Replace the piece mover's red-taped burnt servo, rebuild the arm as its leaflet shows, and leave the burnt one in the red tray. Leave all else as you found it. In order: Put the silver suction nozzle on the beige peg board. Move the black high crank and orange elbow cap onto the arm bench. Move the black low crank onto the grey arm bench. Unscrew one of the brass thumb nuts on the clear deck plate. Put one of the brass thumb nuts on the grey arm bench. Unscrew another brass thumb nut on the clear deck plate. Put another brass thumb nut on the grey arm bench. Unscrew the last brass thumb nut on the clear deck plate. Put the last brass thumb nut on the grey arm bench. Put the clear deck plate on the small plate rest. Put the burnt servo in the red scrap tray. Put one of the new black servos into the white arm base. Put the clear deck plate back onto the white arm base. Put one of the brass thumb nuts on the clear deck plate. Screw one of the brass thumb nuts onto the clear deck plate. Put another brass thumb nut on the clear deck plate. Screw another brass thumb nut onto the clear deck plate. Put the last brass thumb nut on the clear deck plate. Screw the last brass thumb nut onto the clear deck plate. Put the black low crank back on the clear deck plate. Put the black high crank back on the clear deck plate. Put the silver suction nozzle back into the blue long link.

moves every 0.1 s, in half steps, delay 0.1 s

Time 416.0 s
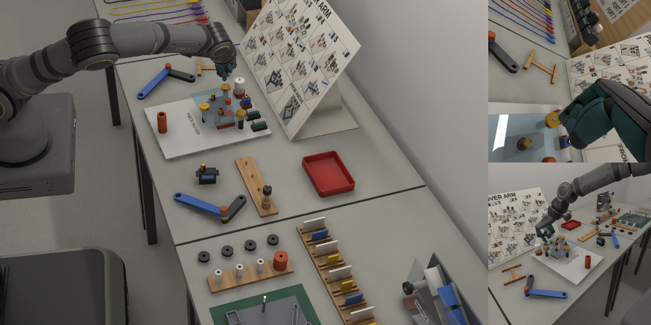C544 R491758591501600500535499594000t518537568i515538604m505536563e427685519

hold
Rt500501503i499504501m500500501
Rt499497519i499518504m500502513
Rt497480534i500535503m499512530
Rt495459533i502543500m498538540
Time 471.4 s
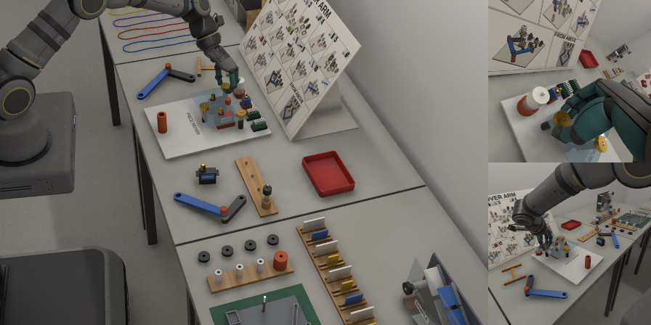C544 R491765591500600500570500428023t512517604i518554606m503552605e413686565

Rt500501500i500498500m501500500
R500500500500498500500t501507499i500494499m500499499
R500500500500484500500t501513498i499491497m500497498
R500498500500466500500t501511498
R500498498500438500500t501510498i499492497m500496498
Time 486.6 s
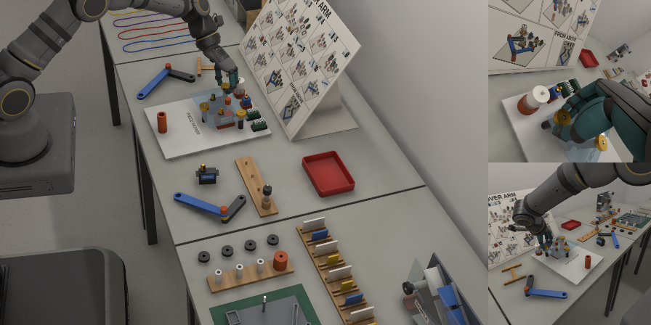C544 R491765591500600500570500428022t512519605i517555605m503552605e415686563

Rt500501500m500499500
R500500498500492500500t501506499i500497499
R500500498500476500500t501508499i500495499m500499499
R502498498500452500500
R502498498500426500500t500507499i500496500m500497499
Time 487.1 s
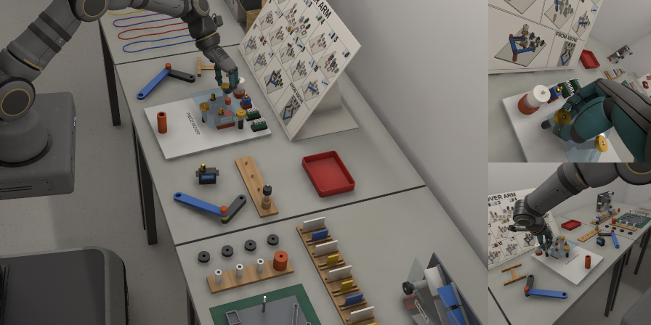C544 R491765591500600500572500431020t513521604i517555605m503551605e415685563

R502498498500408500500t500509498i500495499
R502498498500396500500t500510498i500494499
R500498500500392500500t500512497i500494498m501497499
R500498500502390500500t500514497i500493498
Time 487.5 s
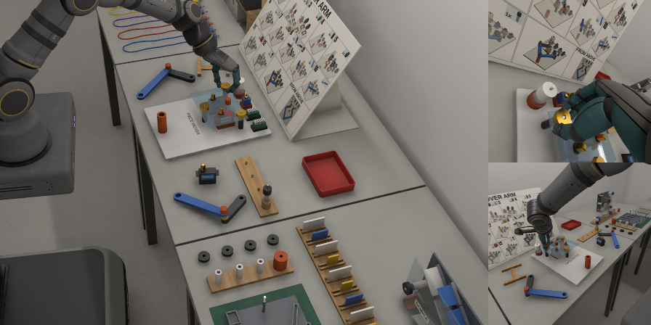C544 R491765591500600500594500466019t513521605i518554605m503550605e412678557

R498500500502390502500t500515496i500492497m501496498
R498500500502388502500t500514496
R498502500500388500500i499491497
R498502502500390500500t500512496i499490497
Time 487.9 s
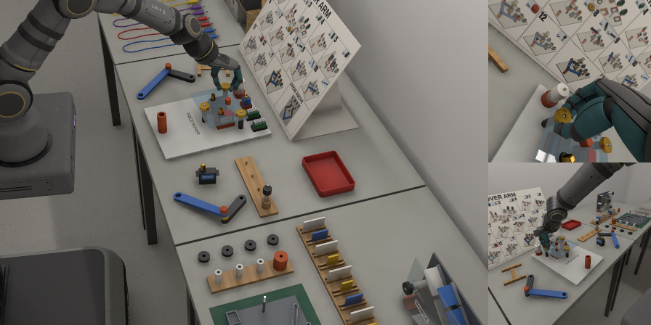C544 R491765591499600499597501523018t513523604i518556605m504552605e414673546

R500500502502390500500e585582332
R500498502504390500500
R500496500504390502500
R500494498506390502500t503511497m500493497
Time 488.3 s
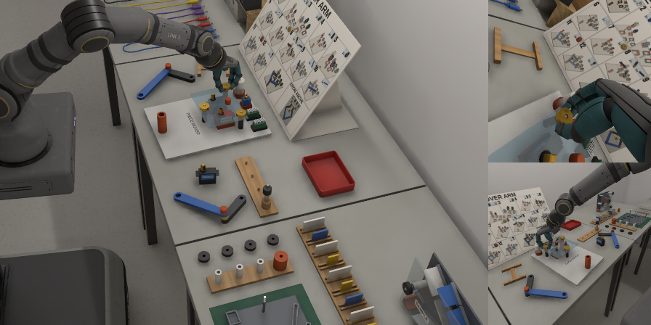C544 R491766592500600498569502573018t511524604i517555605m504552605e425682523

R500496498504390502500
R498498498504388502500
R496498496504398502500
R496498496502412502500t502513497m500495499
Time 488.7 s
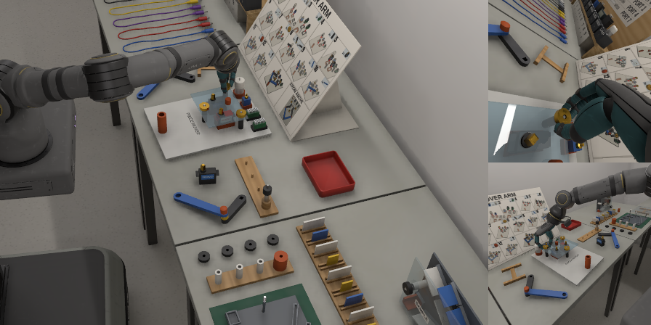C544 R491765592500600499518501598018t512523604i518555605m503551605e434702513

R496498496502436502500
hold
hold
hold
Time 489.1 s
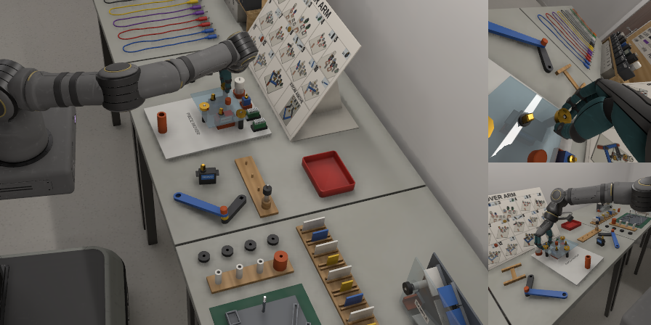C544 R491765592500600500478500598018t512523604i517555605m503552605e438711519

hold
hold
R498496498t502509498i500493498m501496498
R498494498498504500500t501503499i500497499m500498499
R498488498498516500500t500499500i500501500m500501500
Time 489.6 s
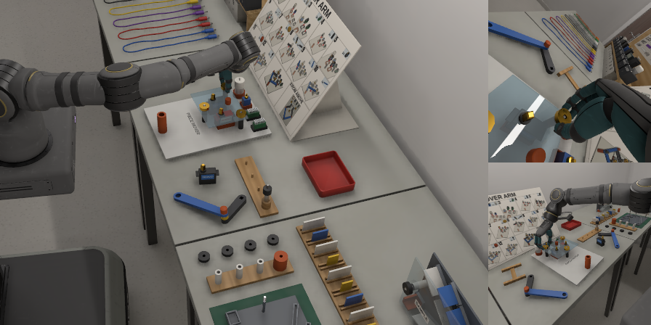C544 R491765592500600500475500597018t512523604i518555605m503552605e438712520

R498482498500536500500t500499500i500501500m500501500
R500482498500566498500t500499500i500502500m500502500e480450444
R500488498500594498500t500498500i500503500m500502500
R500494498500614500500t500495500i500506500m500507500
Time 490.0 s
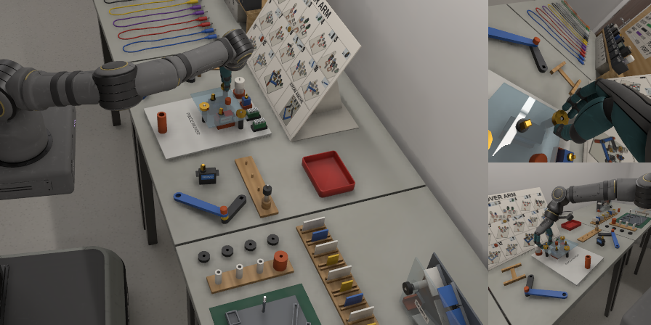C544 R491763592500600499502501600023t512521604i518557605m503554606e436705514

R498500498500622500500i500506500m500510500
R498502498502624500500t501496500i500504500
R498502496502624500500m501504499
R500498494502626498500
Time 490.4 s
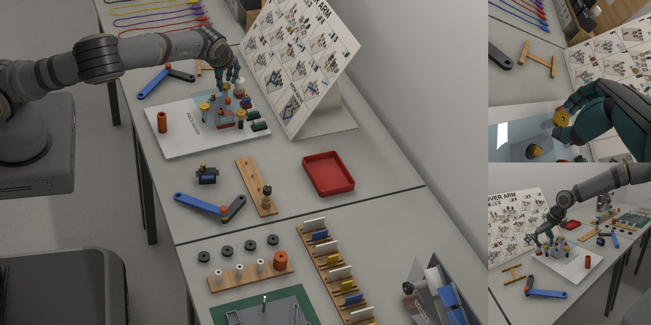C544 R490764592499600498562502579035t512516604i518563605m503563605e427685519

R504492494502626498500m501500500
R506484496502628496500e418444656
R508482498502628494500
R506484498500628494500
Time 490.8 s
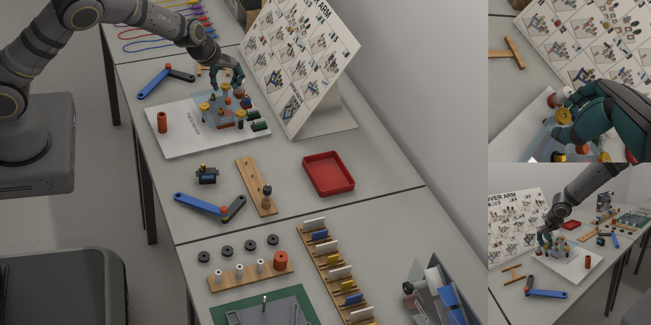C544 R490764591498600500597502524035t513516604i518563605m504563605e415673542

R504490498500628494500
R502496500498628496500
R500500500498624498500
R498504502496606500500
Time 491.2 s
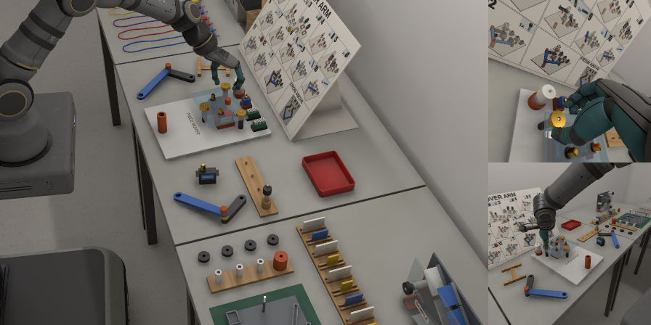C544 R491763591500600501594501466035t513516604i518563605m504563605e412675552

R496508502498582500500
R496514502498552500500
R500516500
R500514500
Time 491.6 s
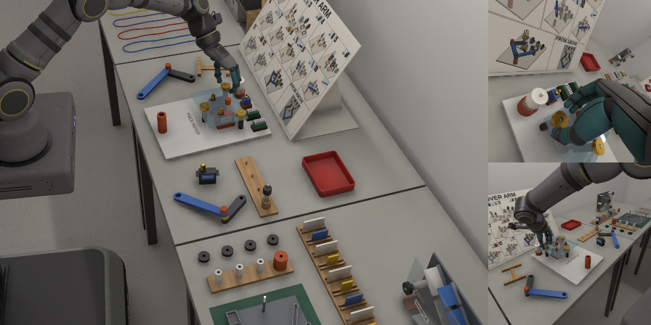C544 R491764591500600501571500430035t513516604i518563605m504563605e415684561

hold
hold
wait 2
Rt500504500i500496500m500495500
hold
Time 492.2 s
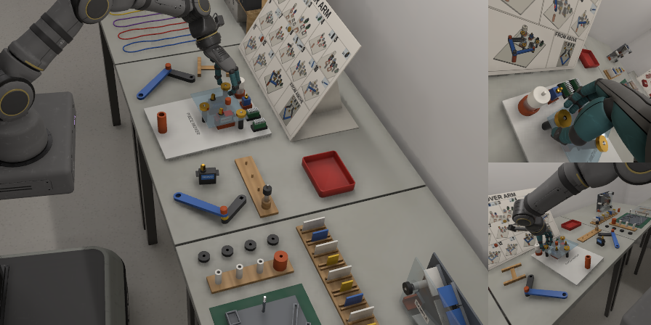C544 R491765592500600500570500428035t513516604i518563605m504563605e416686562

Rt500504500i500496500m500495500
Rt500504500i500496500m500494499
Ri500496500m500495500
Rt500499500i500496500m500495500
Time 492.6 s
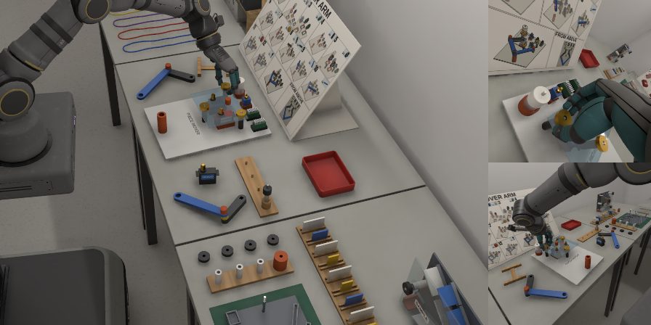C544 R491765592500600500570500428025t513520604i518558605m504556605e416686562

Rt500498500i500496500m500495500
Ri500496500m500495500
Ri500496500m500495500
Rt500502500i501500500m500499500
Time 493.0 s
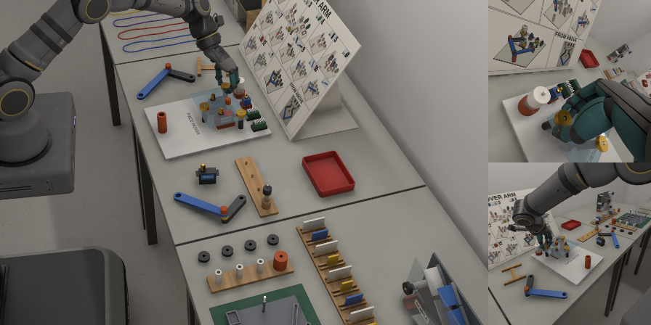C544 R491765591500600500570500428023t513518604i518554605m504552605e416686562

Rt500507499i500498499m500499499
Rt501511498i500495498m500498498
Rt501513498i499493498m500496498
Ri499493498m500495498
Rt501512497i499492498m500494498
Ri500491498
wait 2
R500498500500492500500
R500498500500476500500t501510498i499493498m500496499
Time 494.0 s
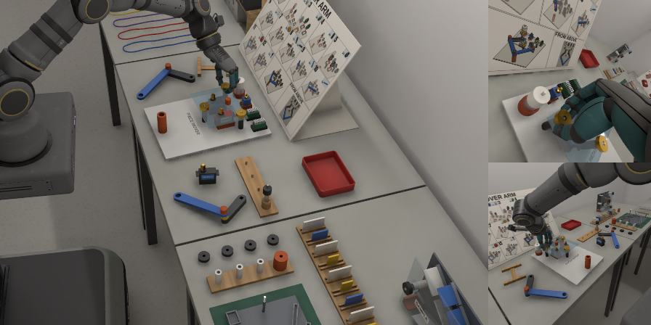C544 R491765591500600500570500428019t512521604i518553605m503551605e416686562

R500498500500452500500
R500498500500426500500
R500498500500408500500e486448448
R500500500500396500500
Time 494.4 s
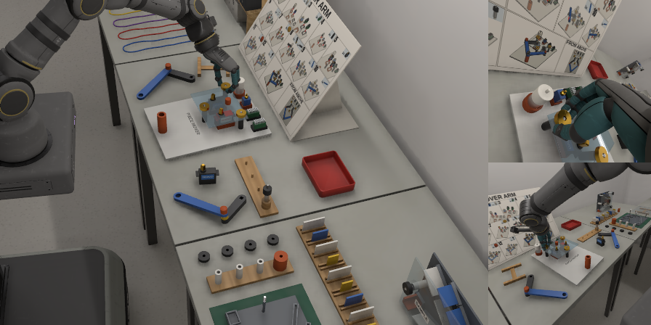C544 R491765592500600500585500448019t513520604i517553605m503550606e415682559

R500500500500392500500
R500498500500390500500t500512497
R498500500500390502500
R498500500500390502500t500513497i500491497m501496498
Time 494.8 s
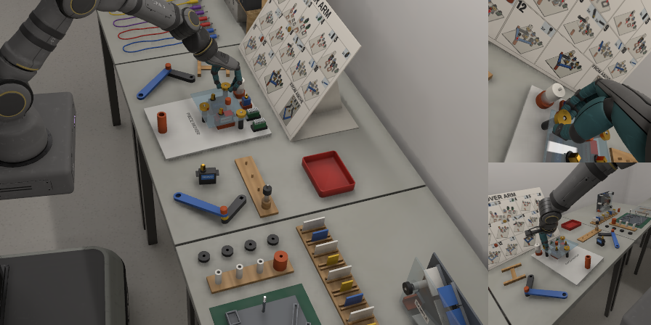C544 R491765592500600499600500509019t513521604i517553606m503550606e414674548

R500502500500390502500t500514496i500490496m501495497
R500500500502390500500i500489496m501494497
R500500500502390500500
R500496500504390500500
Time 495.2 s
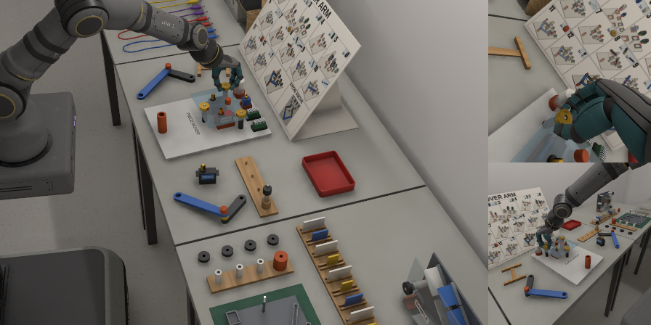C544 R491766592500600498578501562018t512522604i518553605m504551605e423678529

R502496498504390502500
R502496496504390502500
R502496496504390502500
R502498496504390502500
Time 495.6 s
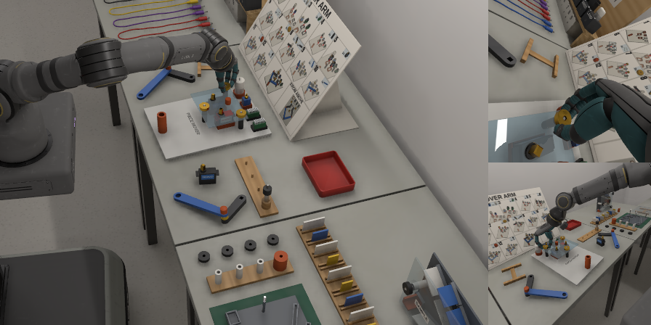C544 R491765592501600498538502592018t512521604i518552605m504551605e431693515

R500498496504398502500
R500500498502414502500
R498500498502438502500
R498500498500462502500
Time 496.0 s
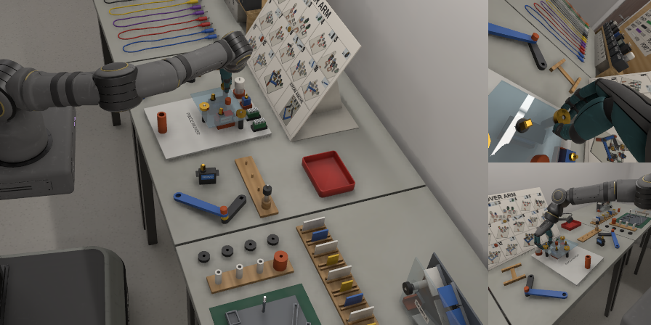C544 R491765592501600500487500599018t513521604i518553605m504550605e437709516

hold
hold
Rt500512497i499491497m500496499
Rt500510498i499492498m500497499
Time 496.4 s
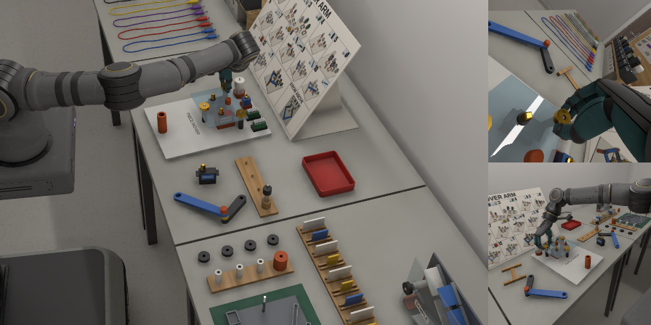C544 R491765592500600500475500597018t513521604i518553605m504550605e438712521

Rt500512497i499491497m500496499
R500498496t500514496i499489496m500495498
R500494498
R502492498
R502490498t500514497e500504498
R500498498e500500500
hold
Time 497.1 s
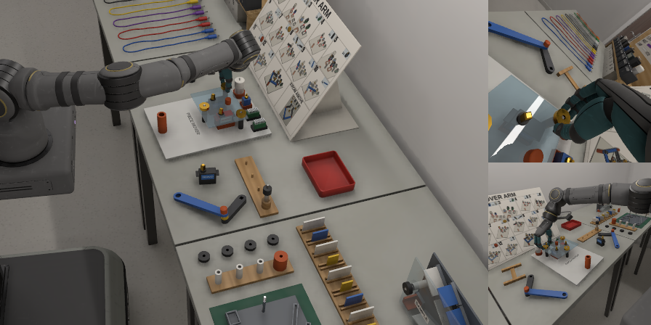C544 R491765592500600500475500597018t513522604i518553605m504551605e438712521

R500500498
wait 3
Rt500513496
R500496498t500506499i500495499m500498499
R500494498500504500500t500499500i500501500m500501500
R500488498500516500500
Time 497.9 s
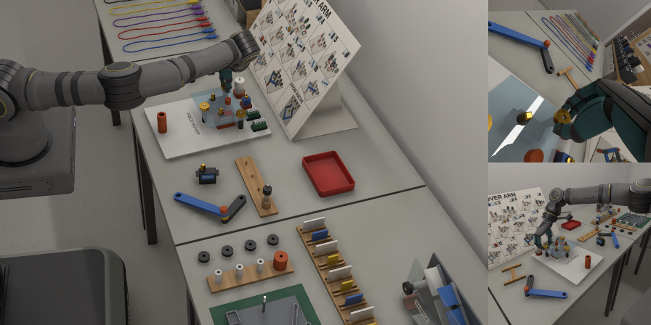C544 R491765592500600500476500597018t513521604i518554605m504551606e438712521

R500482498500536500500t500498500i500501500m500502500
R502484498500566500500t500498500i500502500m500502500
R500490498500594500500t500497500i500503500m500503500
R500496498502612500500t500494500i500508500m500511500
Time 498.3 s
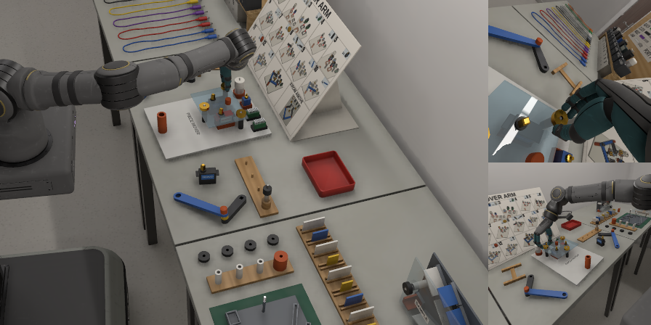C544 R491763592500600499496501600023t513519605i518556605m504553606e436705515

R498500498502620500500t500496500i500506500
R496502498502624500500t500498500
R496502496502624500500
R500500496502626498500
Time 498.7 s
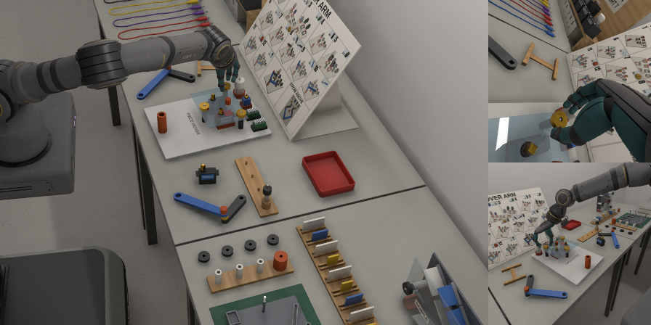C544 R491763592499600498548502588035t513515605i518562605m503563606e430690515

R504492494502626498500i499501500e409408664
R506484496502628496500m500499500
R506480496502628494500
R506484498500628494500
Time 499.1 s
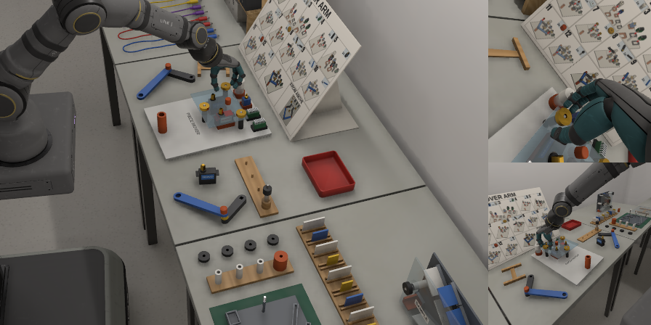C544 R490765591497600499592503540036t513515605i518563605m504564606e417674538

R504490500498628494500e482528590
R502496500498626496500
R500500500498624498500
R498502502498606498500
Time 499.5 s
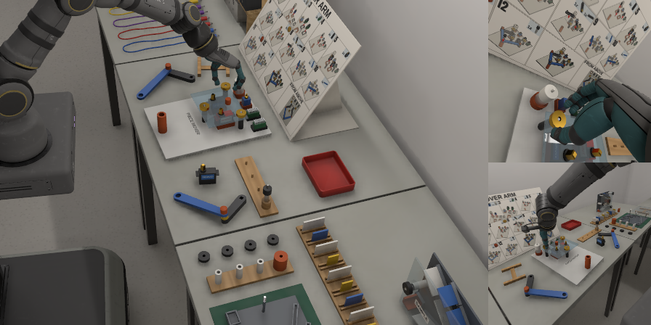C544 R492763591500600501594501467036t513515605i517563605m504563606e413678556

R496506502498584500500
R496514502498552500500
R496518500
hold
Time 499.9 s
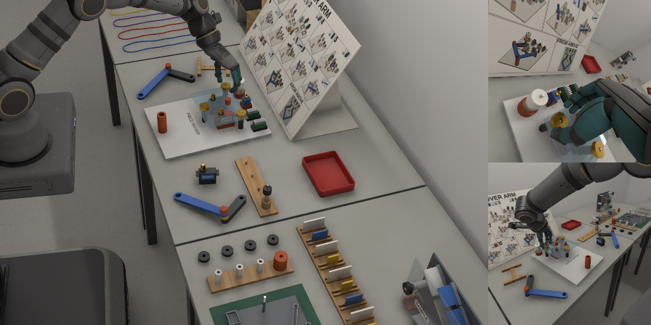C544 R491764591500600501571500430036t513515605i517563605m504563606e415685562

R498508500
hold
hold
hold
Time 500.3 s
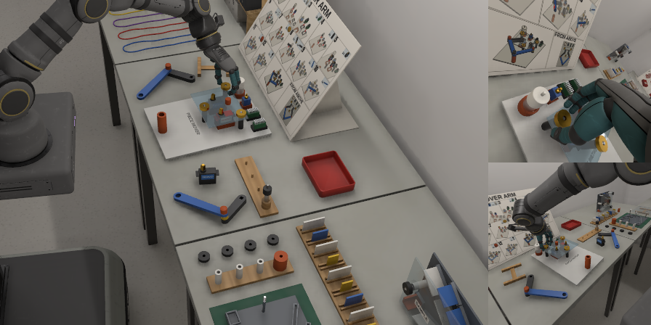C544 R491765592500600500570500428036t513515605i517563605m504563606e416686562

Rt500503500i500497500m500496500
R500500498t500505500i500495500m500494500
Rt500505500i500495500
Rt500505500i500494500m500494500
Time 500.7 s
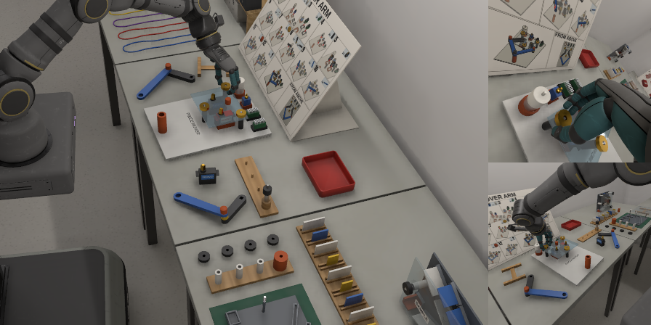C544 R491765592500600500570500428029t513518605i517560605m504559606e416686562

Rt500504500i500494500m500494500
Rt500499500i500494500m500494500
Ri500494500m500494500
Rt500502499i500498499m500498499
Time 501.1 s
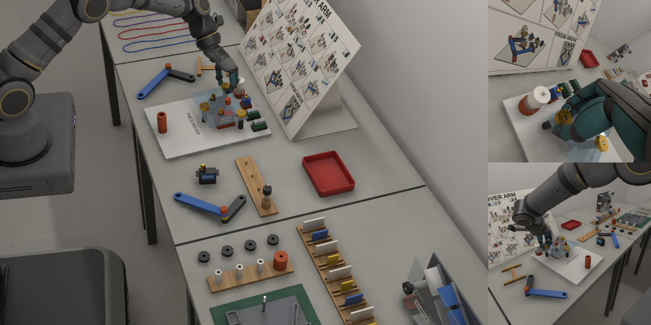C544 R491765592500600500570500428022t513519605i517554606m504552606e416686562

Rt500509498i500496498
Rt501515497i500494498m500497498
Rt501518496i500490497m500495498
hold
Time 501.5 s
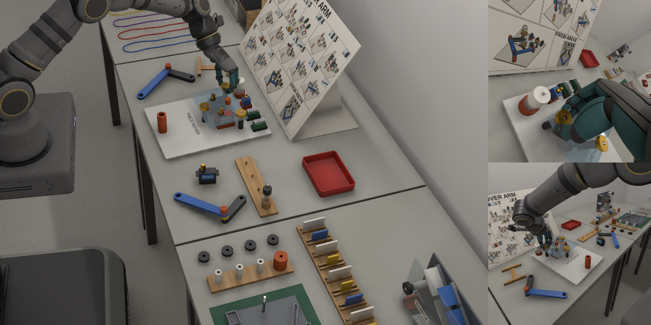C544 R491765592500600500570500428018t512522604i518553605m503552606e416686562

Rm500494498
hold
R502498498500498500500
R502498498500484500500t502516496
R502498498500466500500
R502498500500438500500
R502498500500416500500
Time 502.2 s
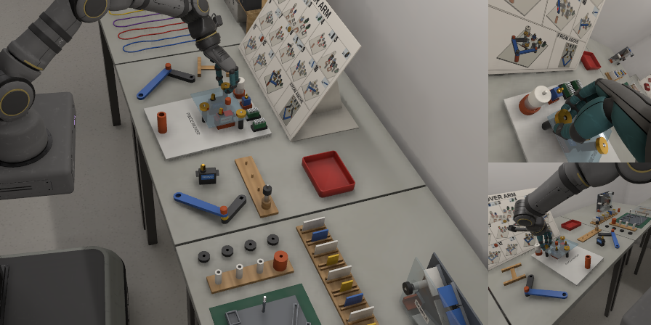C544 R491765592500600500574500433018t513521605i518553605m503551605e415685562

R502498500500400500500
R502500500500394500500
R500500500500390500500
R500500500500390500500
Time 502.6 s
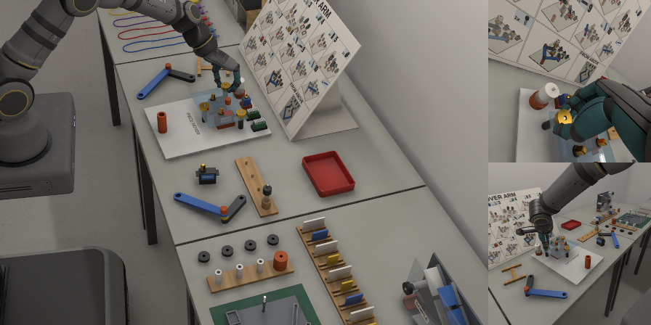C544 R491765592500600500596500473018t513521605i518553605m503551605e412677555

R500500500500390502500
R500502500500390502500
R500502500502390502500
R500502500502388500500e581564336
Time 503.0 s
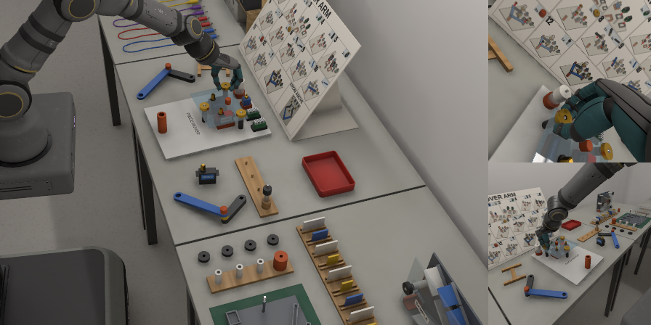C544 R491766592499600499595501530018t513522605i518553605m503551605e415674544

R500500500504388500500
R502498500504390500500
R502496498504390500500
R502496498504390500500
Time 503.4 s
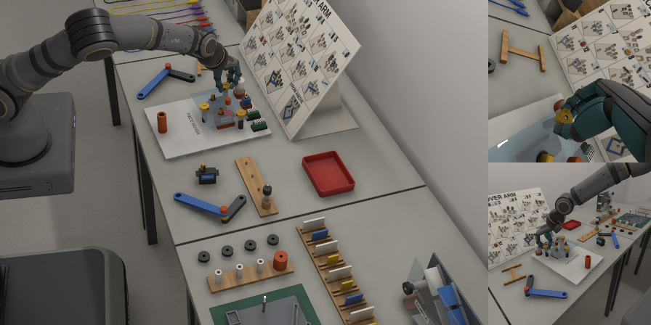C544 R491766592500600498563502578018t512522605i518553605m503551605e427685520

R502498498504390502500
R502498498504392502500
R500500498504404502500
R498500498504422502500
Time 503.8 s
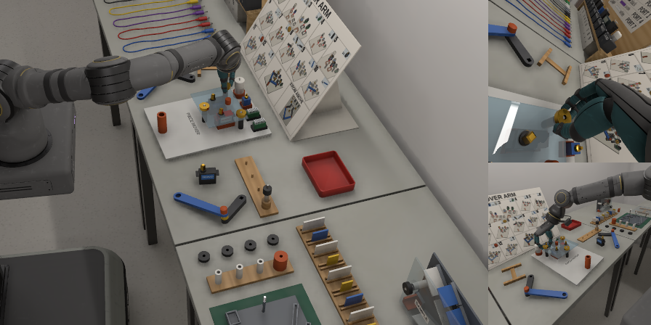C544 R491765592501600498511501599018t513522605i518553605m503551605e435704513

R498500498502450502500
hold
hold
R498500500500496502500
